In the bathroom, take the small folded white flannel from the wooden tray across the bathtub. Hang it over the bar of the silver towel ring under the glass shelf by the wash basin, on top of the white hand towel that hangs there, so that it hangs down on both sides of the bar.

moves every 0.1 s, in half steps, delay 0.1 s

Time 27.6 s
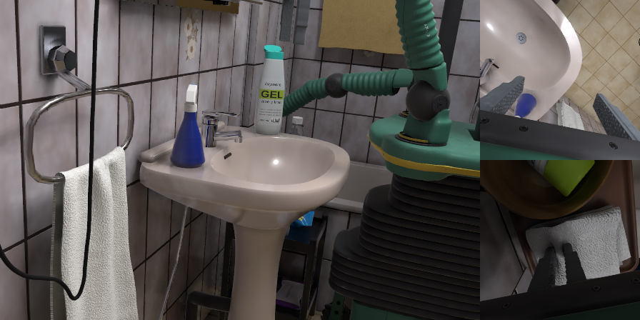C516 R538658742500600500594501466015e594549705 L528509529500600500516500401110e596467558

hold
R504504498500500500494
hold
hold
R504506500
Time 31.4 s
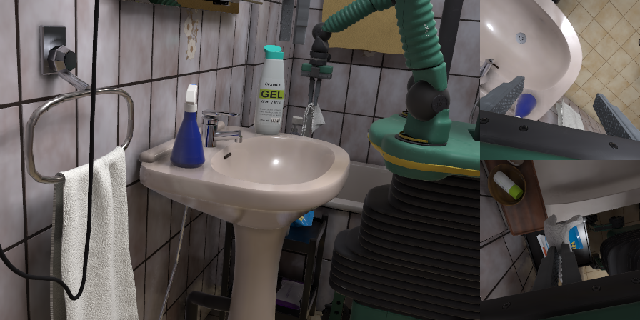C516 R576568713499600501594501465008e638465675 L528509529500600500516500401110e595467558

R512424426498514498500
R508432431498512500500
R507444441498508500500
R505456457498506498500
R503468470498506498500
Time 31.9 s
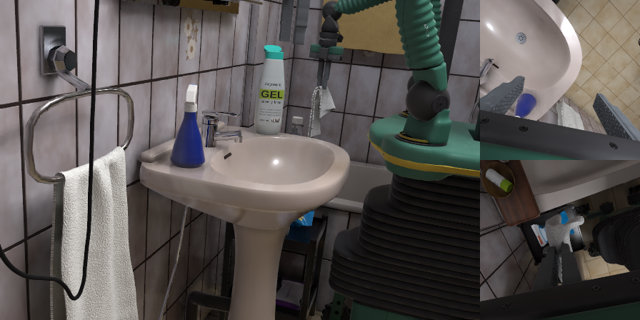C516 R578552697499600501590501457008e647462666 L528509529500600500516500401110e595467558

R502482484
hold
hold
hold
hold
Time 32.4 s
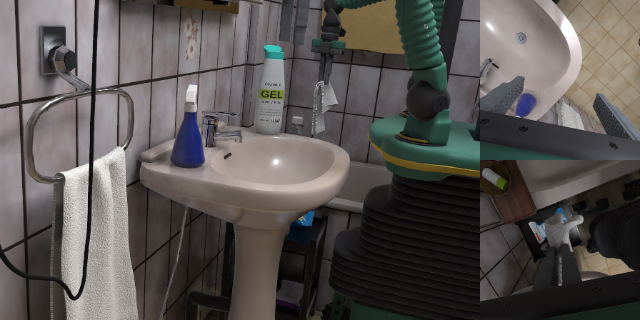C516 R578548693500600500589500455008e649462664 L528509529500600500516500401110e595467558

hold
B500504500
B500510501
B499517502
B499524502
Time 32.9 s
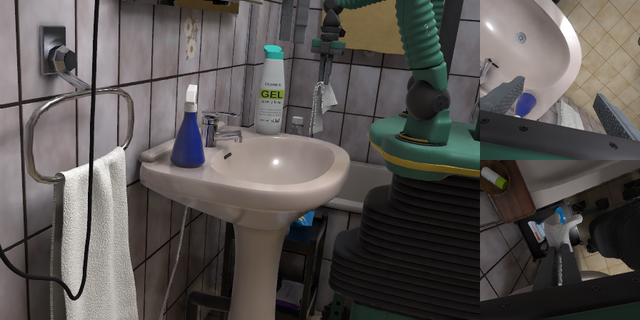C516 R577549692500600499589500455008e647462660 L527509528500600500516500401110e595467554

B499531503
B499537504
B498542504
B498548505
B498553506
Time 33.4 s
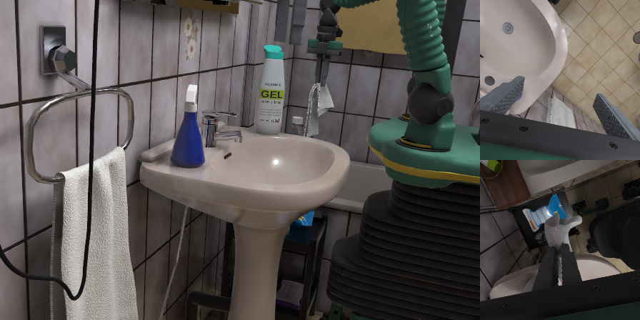C516 R571548674500600500590500456008e642462645 L523509509500600500517500401110e590468538

B497558506
B497562506
B497565506
B497568507
B497570507
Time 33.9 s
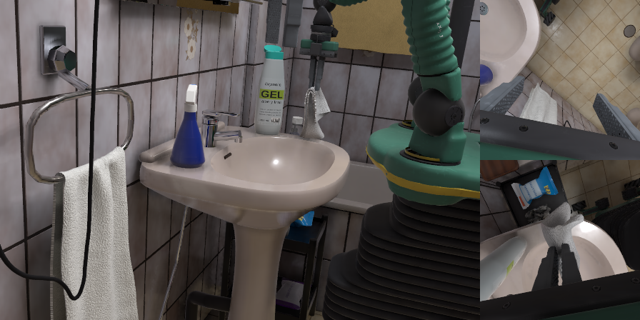C516 R561548641500600500591500458008e632462614 L517509475500600500519500402110e583467506

B497571507
B497571507
B497572507
B497571507
B497569507
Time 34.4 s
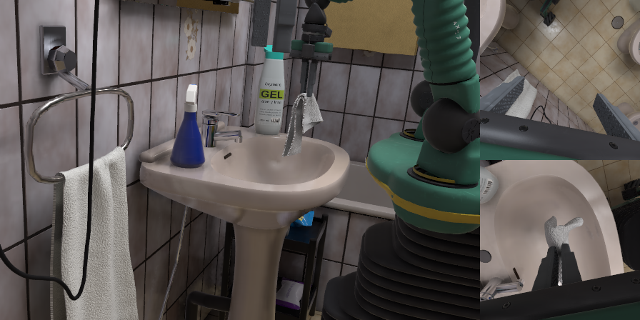C516 R549548601500600500592500460008e621462575 L509509434500600500522500402110e575467466

B497567507
B497564507
B498561506
B498557506
B498552505
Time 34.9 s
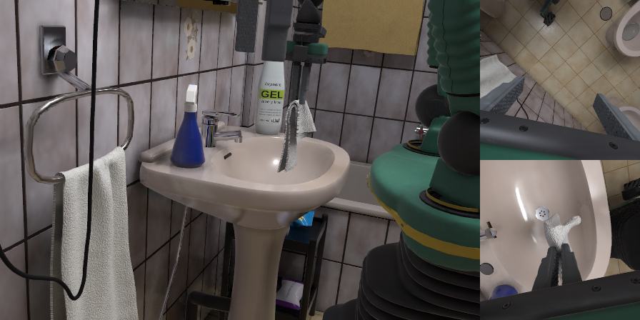C516 R539548562500600500593500463008e612462540 L504509395500600500525500403110e569467430

B498546505
B498541504
B498535503
B499528503
B499521503
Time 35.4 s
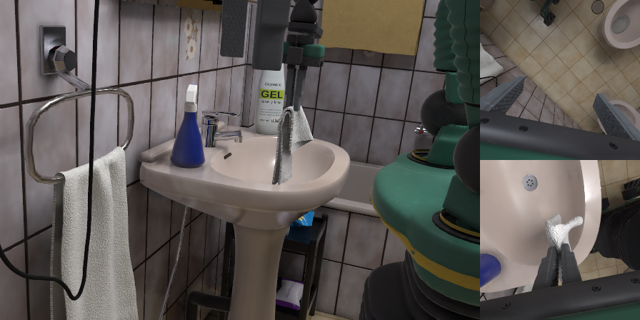C516 R533548537500600500593500464008e607462516 L501509369500600500526500403110e565467405

B499515502
B500508500
hold
hold
hold
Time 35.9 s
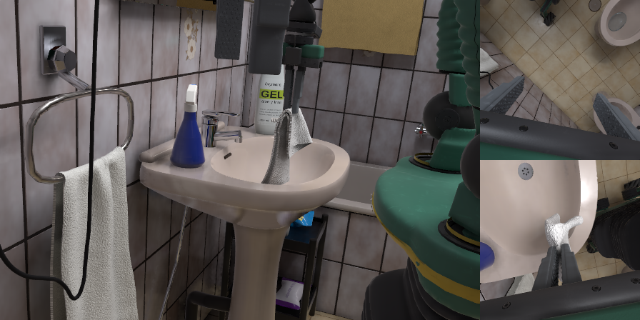C516 R532548530500600500594500465008e605462509 L500509361500600500527500404110e564467398

hold
hold
hold
hold
hold
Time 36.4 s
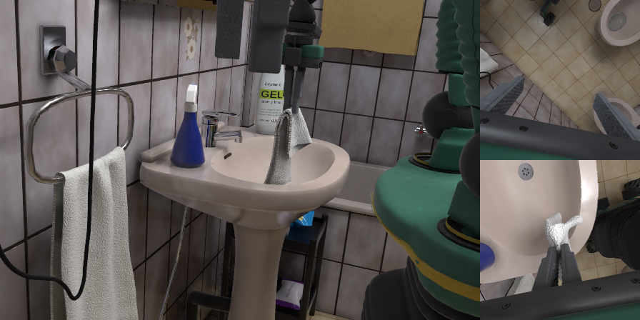C516 R532548530500600500594500465008e605462509 L500509362500600500527500404110e564467398

hold
R486496485501498506500
R466496468503498512500
R443494446506496517500
R428492432509494523500
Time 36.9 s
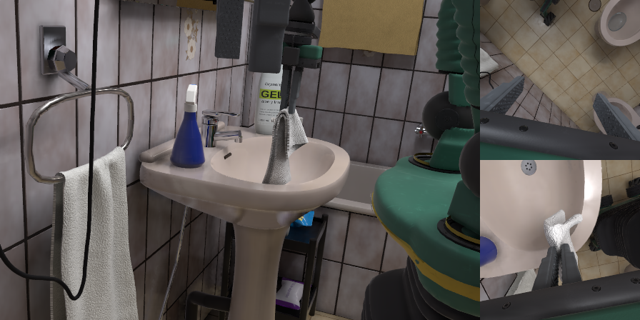C516 R528548527496600501594504465008e605462508 L500509362500600500527500404110e564467398

R421492425509494527500
R419492423507494527500
R421492423507494527500
R421492425507494529500
R425492424510494531500
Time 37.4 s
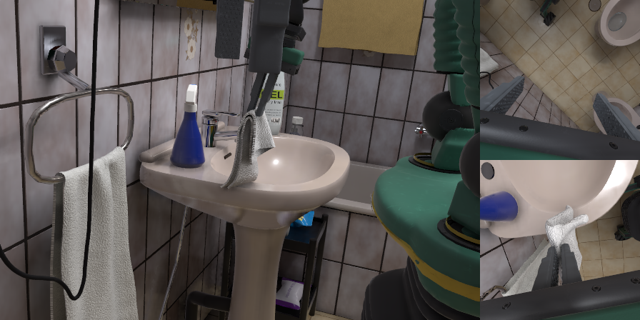C516 R506547506473596508592528472008e600462507 L500509362500600500527500404110e564467398

R431492423510496533500
R437494425510500535500
R439494427510502537500
R443494426511502539500
R445496424511502539500
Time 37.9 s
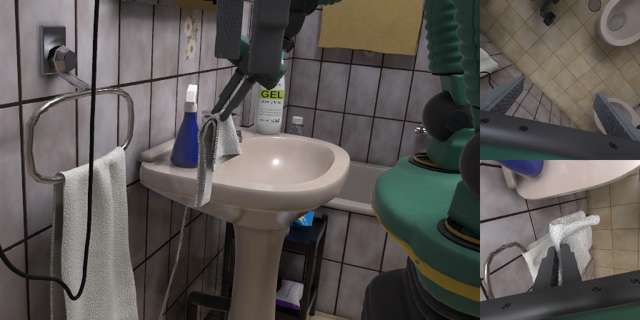C516 R490546488449585516581553476008e594464504 L500509362500600500527500404110e564467398

R447494424511502539500e447520474
R447492426510502537500e440526473
R452492435510502535500e442528470
R461494444507502529500e447528474
R473494461505502524500e454526483
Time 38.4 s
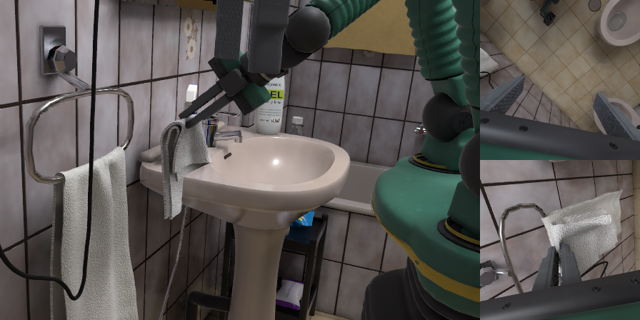C516 R476546468427563524561577481007e581469497 L500509362500600500527500404110e564467398

R481494474504500518500
R490494487
hold
R502496502500500502500
hold
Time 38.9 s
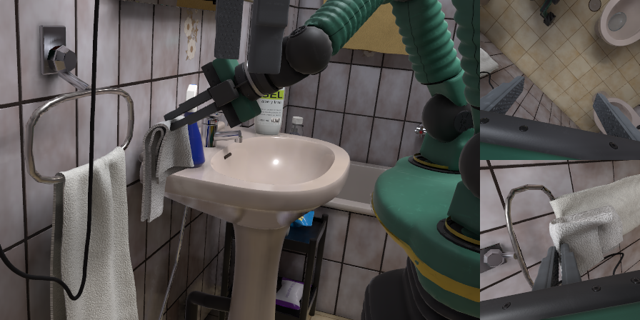C516 R471545462420554527551584483007e574473494 L500509362500600500527500404110e564467398

R502498502500500502500
hold
hold
hold
R502496502
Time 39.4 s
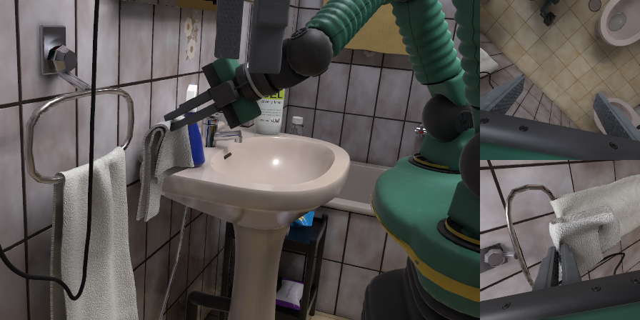C516 R471545462419553527550585483007e574473494 L500509362500600500527500404110e564467398

hold
hold
hold
hold
hold
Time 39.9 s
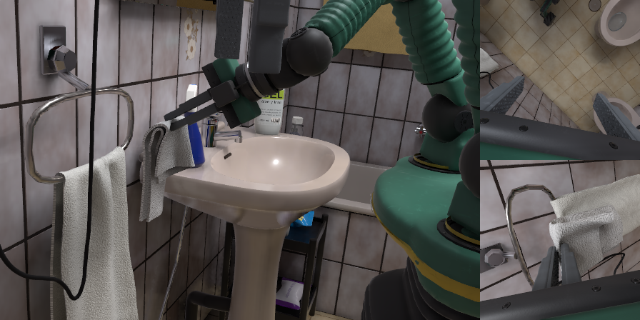C516 R471545462419553527550585483007e574473494 L500509362500600500527500404110e564467398

hold
hold
hold
hold
hold
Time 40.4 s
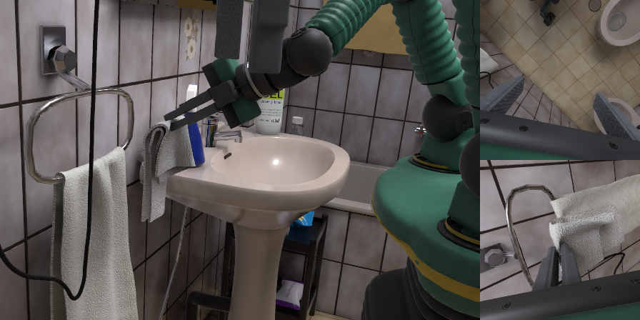C516 R471545462419553527550585483007e574473494 L500509362500600500527500404110e564467398

hold
hold
hold
R487500506
R465504512
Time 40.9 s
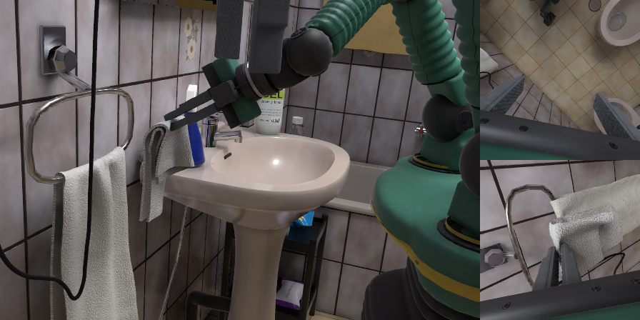C516 R471545462419553527550585483007e574473494 L500509362500600500527500404110e564467398

R442510517
R428514520500500500500
R426512523
R432508520
R438504521500500502500
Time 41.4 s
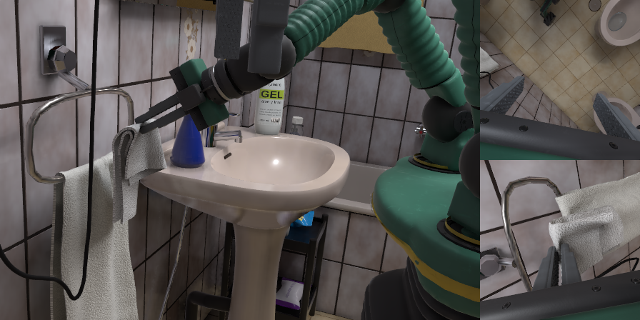C516 R456549465420554527551584483007e565480494 L500509362500600500527500404110e564467398

R446502518
R451502516
R455504515
R461508515500500504500
R467512514
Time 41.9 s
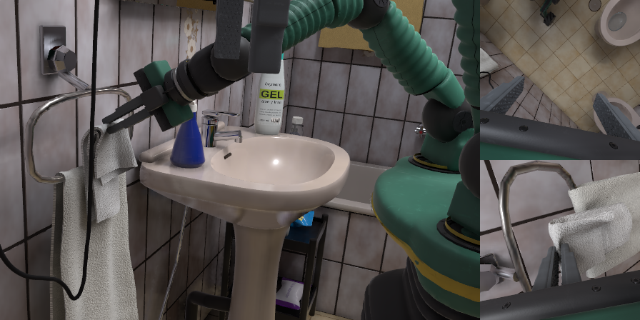C516 R441551470420553528551584483007e556488494 L500509362500600500527500404110e564467398

R473516511500498504500
R475518511500498504500e478526503
R479522508500500504500e478528503
R481522508500500504500
R487516508
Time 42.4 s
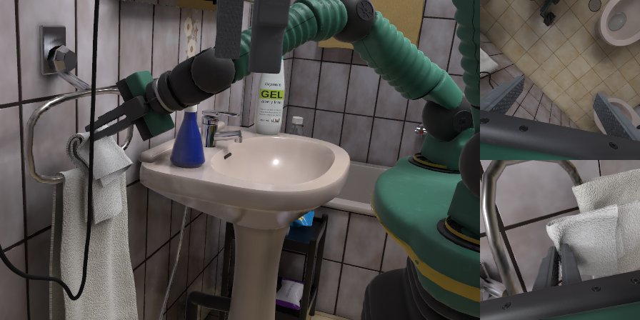C516 R433556472419551528549586484007e551494494 L500509362500600500527500404110e564467398

R491510505
R496504504500500502500
hold
hold
hold
